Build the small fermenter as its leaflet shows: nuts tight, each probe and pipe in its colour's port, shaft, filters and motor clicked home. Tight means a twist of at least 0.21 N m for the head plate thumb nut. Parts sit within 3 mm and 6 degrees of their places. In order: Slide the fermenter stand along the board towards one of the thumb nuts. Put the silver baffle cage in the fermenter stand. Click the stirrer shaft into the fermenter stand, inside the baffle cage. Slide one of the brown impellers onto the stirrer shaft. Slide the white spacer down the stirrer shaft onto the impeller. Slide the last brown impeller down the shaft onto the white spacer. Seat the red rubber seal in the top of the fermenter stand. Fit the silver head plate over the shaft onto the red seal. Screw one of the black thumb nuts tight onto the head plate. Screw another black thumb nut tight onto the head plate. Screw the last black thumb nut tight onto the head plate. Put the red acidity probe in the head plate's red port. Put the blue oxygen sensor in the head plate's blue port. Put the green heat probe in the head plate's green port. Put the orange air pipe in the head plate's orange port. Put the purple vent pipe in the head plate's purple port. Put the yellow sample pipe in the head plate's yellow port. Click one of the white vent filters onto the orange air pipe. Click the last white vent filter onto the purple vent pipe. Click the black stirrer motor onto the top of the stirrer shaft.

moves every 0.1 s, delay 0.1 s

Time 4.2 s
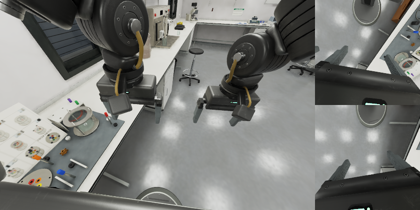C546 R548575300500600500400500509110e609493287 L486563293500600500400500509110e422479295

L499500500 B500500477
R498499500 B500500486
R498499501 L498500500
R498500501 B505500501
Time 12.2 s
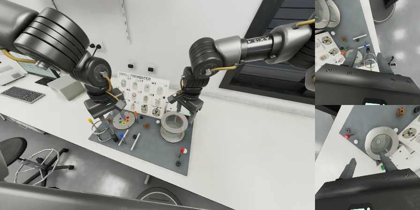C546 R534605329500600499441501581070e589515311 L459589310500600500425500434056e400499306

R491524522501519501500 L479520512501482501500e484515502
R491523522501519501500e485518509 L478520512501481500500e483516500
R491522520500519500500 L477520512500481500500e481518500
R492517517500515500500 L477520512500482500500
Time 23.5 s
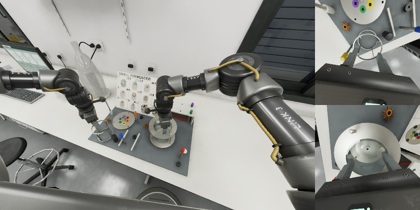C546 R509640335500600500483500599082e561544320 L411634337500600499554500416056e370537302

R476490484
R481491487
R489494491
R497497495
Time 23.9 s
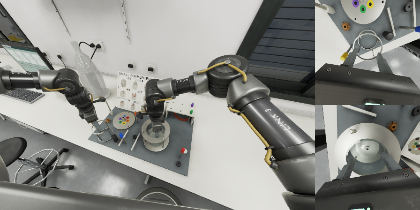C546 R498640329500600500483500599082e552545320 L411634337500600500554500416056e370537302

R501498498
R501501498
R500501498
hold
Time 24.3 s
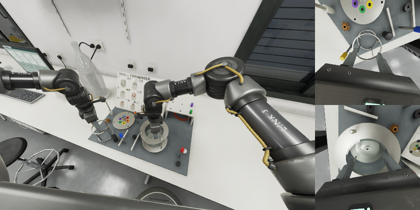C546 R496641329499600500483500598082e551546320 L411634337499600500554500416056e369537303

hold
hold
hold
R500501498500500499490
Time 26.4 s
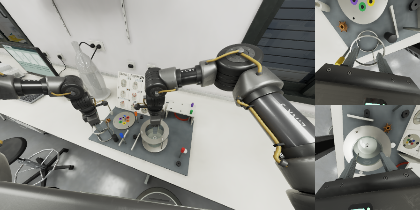C546 R498626330497600500494500600070e557536320 L412643337500600499554500416056e371545305

R537492537500517505500
R540498538501517505464
R540501538501517505500
R539504537502516505500
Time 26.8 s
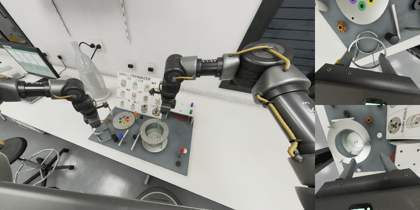C546 R512621345489599502520500598070e573536320 L411646337500600500554500416076e370546304

R539505538502516504500
R539507538502517504500
R539508538503517504500
R540510538503517504500 L501493500
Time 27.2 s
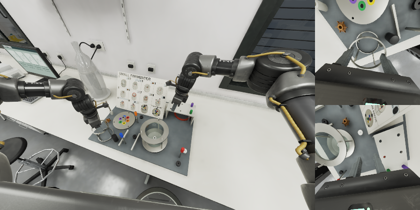C546 R528623362483598507543501590034e586540319 L411646337500600500554500416078e370546305

R539511537503516504500 L501482500
R539511537504516504500 L501473500
R539510538504516504500 L500471499
R538511538504516503500 L499478499
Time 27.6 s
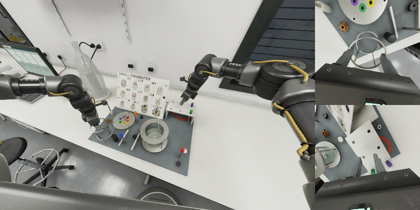C546 R545628378480597516564501577034e593546318 L412639337500600500554501416078e369543303

R538512539505516503500 L499489499
R533511536504514502500
R525508527503511501500
R514504516503507501500
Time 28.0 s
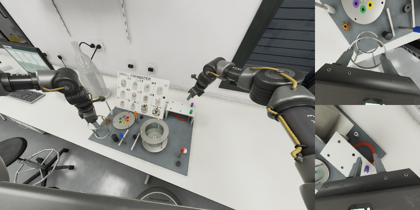C546 R561633394480595525580501560034e592552319 L411633337500600500554501416078e368540302

R506501507
hold
hold
hold
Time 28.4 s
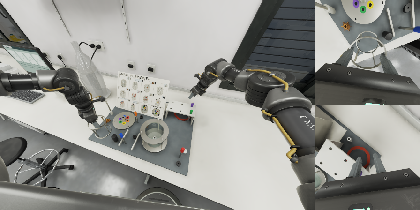C546 R565634399481594529583500555034e591554320 L411633337500600500554500416078e368540302

hold
hold
hold
R500500499
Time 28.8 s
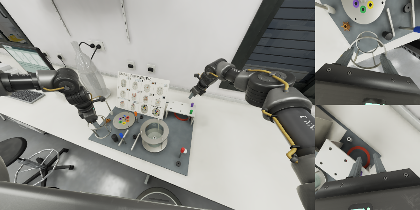C546 R565634399481594529583500555034e591554319 L411633337500600500554500416078e368540302

hold
hold
hold
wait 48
L506491499500499500500
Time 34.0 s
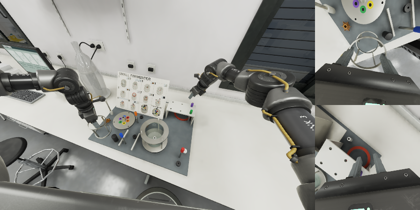C546 R564634399481594529583500555034e591554319 L411633337500600500554500416078e368540302

L513481498500498500500
L521469498500496500500
L528461497500495500500e515473507
L529456497500494500500e519462505
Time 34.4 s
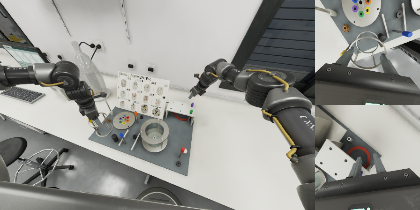C546 R564634399481594529583500555034e591554319 L418624337500600500558500419078e371536303

L528456496499494500500e520461503
L531458496499494500500e523461503
L535462495500493500500e528462504
L541468496500493500500e532468508
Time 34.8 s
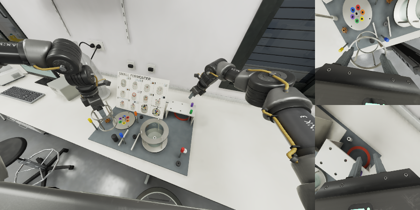C546 R564634399481594529583500555034e591554319 L431606335500600500565500424078e379520305

L546474497500493500500e536476512
L550481496500494500500e539482514
L551488495500494500500e540487515
L552493495500494500500e543491516
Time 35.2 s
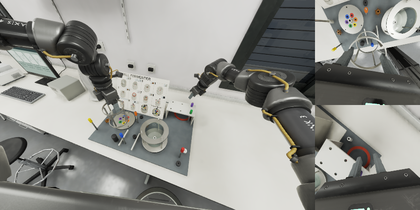C546 R564634399481594529583500555034e591554319 L450596334499600500572501431078e394509310

L552497495500494499500e544494516
L552500494500494499500e545496514
L550501494500494500500
L552504493500494500500
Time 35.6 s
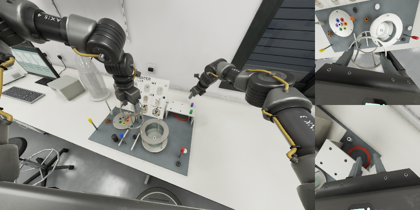C546 R564634399481594529583500555034e591554319 L473595332500600500579500438078e413506317

L552509495500493499500
L545520496500492499500
L535528496500493500500
L520528497500495500500
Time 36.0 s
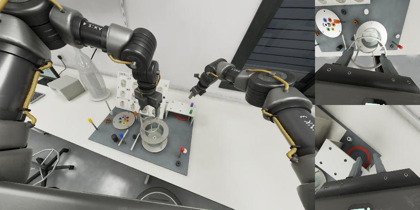C546 R564634399481594529583500555034e590554320 L493601330500600500585500447078e433509322

L507523499500496499500
L500512499
hold
L499499499
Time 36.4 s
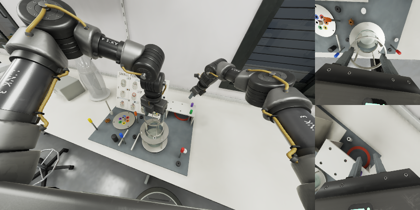C546 R564634399481594529583500555034e591554319 L497609329500600500587500451078e440516326

hold
hold
hold
hold
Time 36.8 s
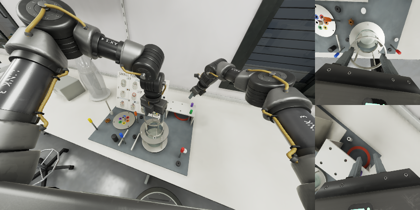C546 R564634399481594529583500555034e590554319 L497609329500600500587500451078e439516326

hold
hold
hold
hold
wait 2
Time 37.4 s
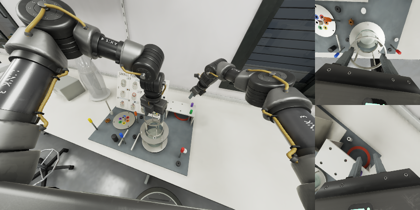C546 R564634399481594529583500555034e591554319 L497609329500600500587500451078e439516326

hold
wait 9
L500504500500501501500
L499508500e504502501
L499509500e502502501
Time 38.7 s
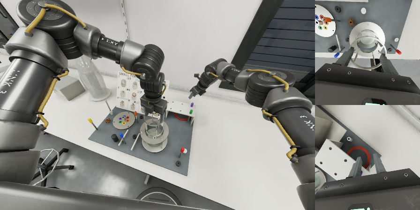C546 R564634399481594529583500555034e591554319 L497610329500600500587500450078e440517326

L499507499
L499506499
L500505500
L500503500
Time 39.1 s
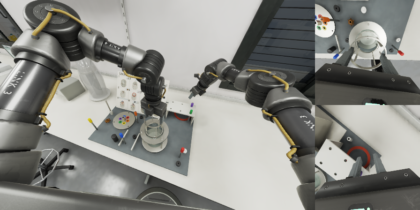C546 R564634399481594529583500555034e591554319 L496613329499600500587500450078e441518327

hold
hold
hold
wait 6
L500509500
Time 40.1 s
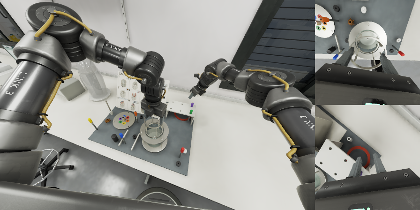C546 R564634399481594529583500555034e591554319 L496614329499600500587500450078e441519327

L501518500
L501526500
L500530500
L499533500
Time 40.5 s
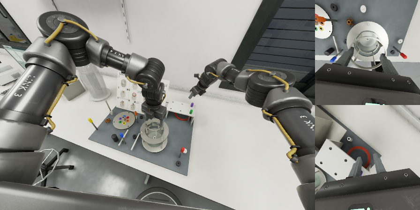C546 R564634399481594529583500555034e591554320 L497621330499600500587500450078e442524329

L500533499
L500530499
L500526499
L500518499
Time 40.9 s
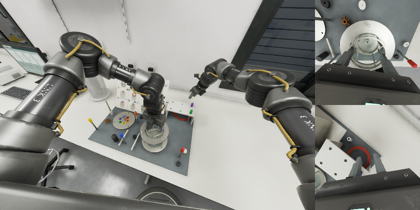C546 R564634399481594529583500555034e591554319 L497634329499600500587500450078e444535331

L500511499
L500504500
L500501500
hold
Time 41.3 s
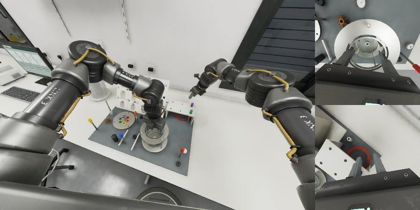C546 R564634399481594529583500555034e591554319 L497641329499600500587500450078e445539332

L500500499500500500490
L500499499500500500490
L500499500500500500490
L499500500500500500492
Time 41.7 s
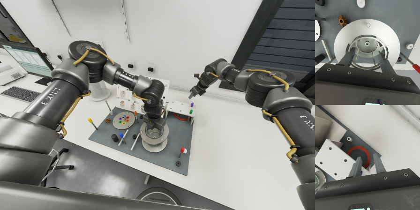C546 R564634399481594529583500555034e591554319 L497641329499600500587500450068e445539332

hold
hold
hold
hold
L500489499e499488498
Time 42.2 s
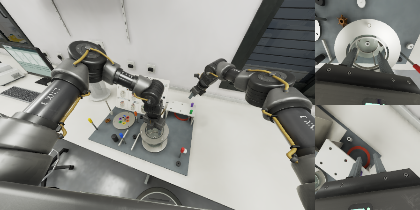C546 R564634399481594529583500555034e591554319 L496641329499600500587500450060e445539332

L497479501
L485474509
L470476517
L460481524
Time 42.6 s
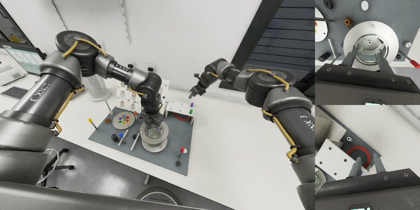C546 R564634399481594529583500555034e590554320 L494634331499600500587501450060e441533331

L456486528500500500470
L456489529
L457491528e464493493
L456494528500500500500e466494492
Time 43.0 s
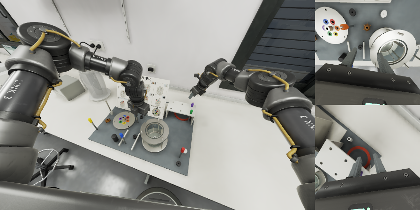C546 R564634399481594529583500555034e591554319 L474627343500600500587500450060e424528329

L455495530e468495491
L454498530
L453499529
L453500528e473510494
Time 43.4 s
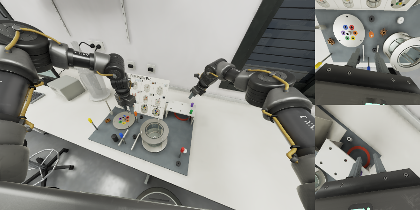C546 R564634399481594529583500555034e591554320 L454625356500600500587500450036e410526325

L454501527e476513495
L455501528
L455500530e487510497
L455499531e491511499
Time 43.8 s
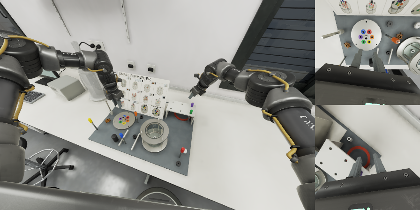C546 R564634399481594529583500555034e591554319 L434625367500600500587500450030e400531323

L454500529
L456500528
L459499527e505510504
L468499521e506512505
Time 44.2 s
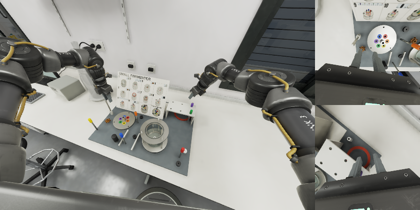C546 R564634399481594529583500555034e591554319 L415625380500600500587500450030e399535323

L479500514
L490499508
hold
hold
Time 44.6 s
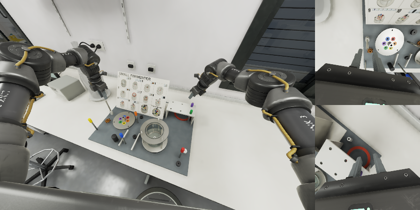C546 R564634399481594529583500555034e591554319 L407625385500600500587500450030e401538325

L501509500
L501519500
L501521500
L501518501
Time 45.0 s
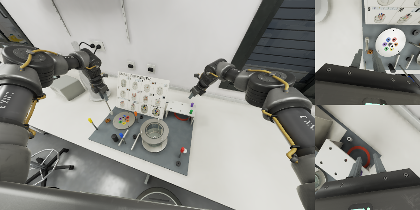C546 R564634399481594529583500555034e591554320 L407630385500600500587500450030e402541326

L500516500
L500515499e498514501
L500513499e497515501
L500512500e501510501
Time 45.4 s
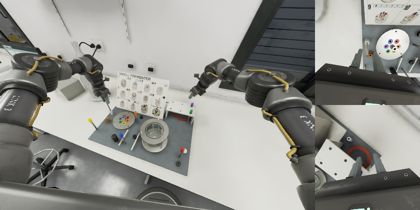C546 R564634399481594529583500555034e591554319 L407636385500600500587500450030e402546326

L499508500
hold
hold
L500499500500500500470
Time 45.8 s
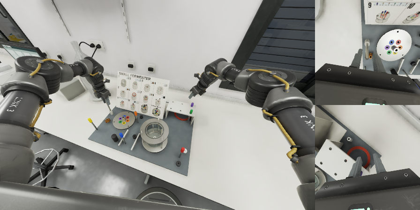C546 R564633399481594529583500555034e591554319 L407639385500600500587500450030e402548326

hold
hold
hold
hold
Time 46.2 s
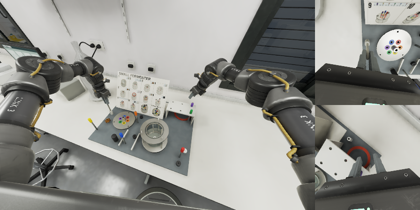C546 R564633399481594529583500555034e591554319 L407639385500600500587500450009e402548327

hold
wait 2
L501499499
L501493500
L500485500
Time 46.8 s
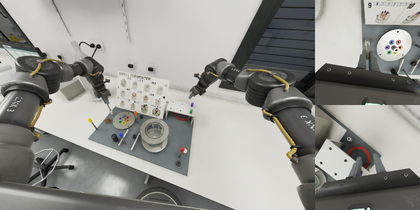C546 R564633399481594529583500555034e591554319 L407639385499600500587501450009e402548326

L500475499
L500470499
L500473499
L500481499
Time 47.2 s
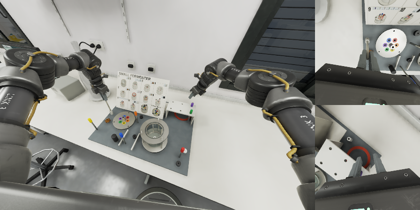C546 R564633399481594529583500555034e591554319 L407629385500600500587500450009e401543326

L500490500
hold
hold
hold
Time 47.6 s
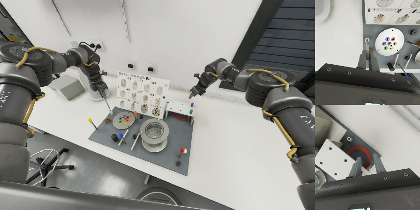C546 R564633399481594529583500555034e591554319 L407625385500600500587500450009e401540325

L509496494
L520493488
L533488480
L542485474
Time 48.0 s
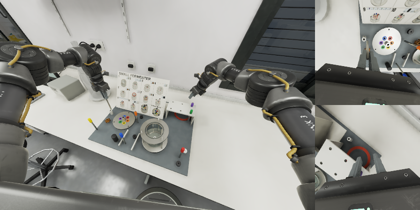C546 R564633399481594529583500555034e591554319 L412623382500600500587500450009e400538324

L546483471e497481494
L547484470e502480496
L547484470e508479498
L546485470e512479499
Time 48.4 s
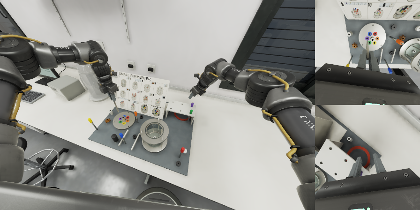C546 R564634399481594529583500555034e591554319 L429618371499600501587501450009e398531322

L546485470e515482500
L546485470e516485501
L546485470e522480501
L545485470e525479501
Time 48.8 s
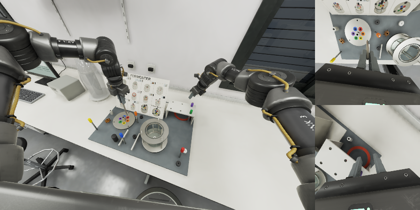C546 R564634399481594529583500555034e591554319 L451611358500600501587501450009e404523322

L545484469e526483501
L546484469e528487502
L546484470e530488502
L545486471e532488501
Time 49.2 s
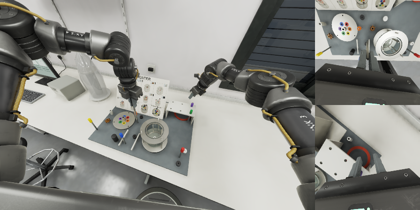C546 R564634399481594529583500555034e591554319 L471604345500600500587501450009e415516323

L546492471
L545501471
L538519476
L529536482
